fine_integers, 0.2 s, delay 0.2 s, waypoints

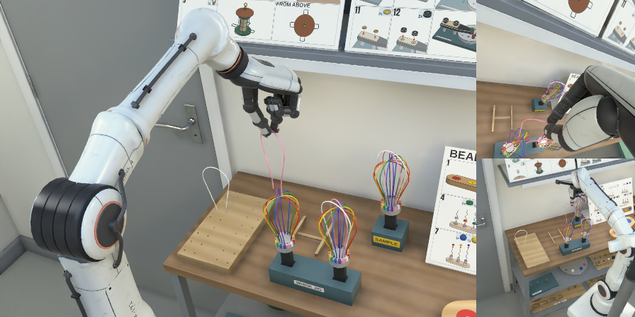R 541 -181 441, 1 3 -100, 61 -79 -2, 0, tips 22 55 176, 24 75 179, 9 62 97, -14 58 87, -30 57 79. Base. Camera -477 -362 1098, 79 21 -57, 15 -98 -14
54125,-18086,44136,-29510,-10039,-292,0,2162,5526,17629,2368,7515,17863,890,6227,9741,-1376,5836,8656,-3043,5705,7882,0,0,0

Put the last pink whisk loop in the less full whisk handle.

54353,-18253,42536,-29506,-10036,-298,14,2230,5946,17506,2419,7178,17726,885,6220,9825,-1384,5850,8615,-2997,5708,7888,28,15,0
